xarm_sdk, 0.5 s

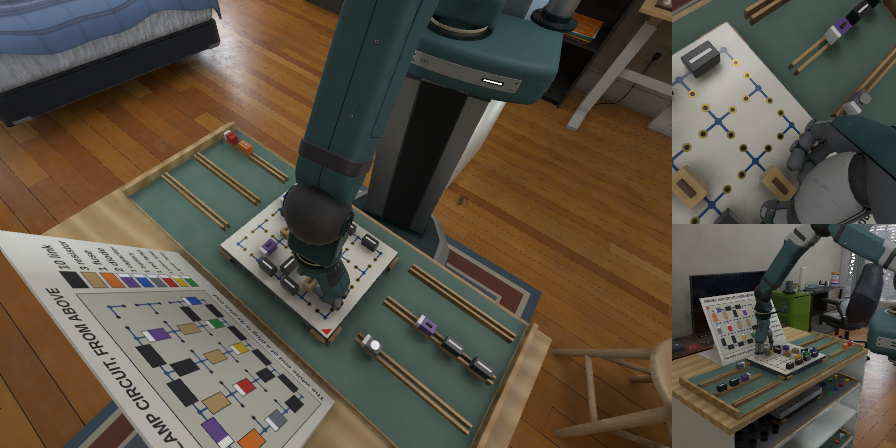R 575 -59 77, -9 -59 -80, 13 79 -60, 21, tips 15 38 124, 23 74 99, 5 75 104. Base. Camera 785 68 599, -53 -20 -83, -43 90 5
arm.set_servo_cartesian([575.1, -59.3, 76.9, -143.0, 0.1, 171.0])
arm.set_gripper_position(190)
arm.move_thumb(15.4, 38.2, 124.0)
arm.move_index(23.2, 74.0, 98.9)
arm.move_middle(5.1, 75.4, 103.8)
base.move(0.0, 0.0, 0.0)

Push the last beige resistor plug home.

arm.set_servo_cartesian([577.9, -38.7, 79.6, -143.0, 0.1, 171.0])
arm.set_gripper_position(189)
arm.move_thumb(15.1, 38.0, 124.1)
arm.move_index(23.2, 74.6, 98.9)
arm.move_middle(5.1, 74.7, 104.0)
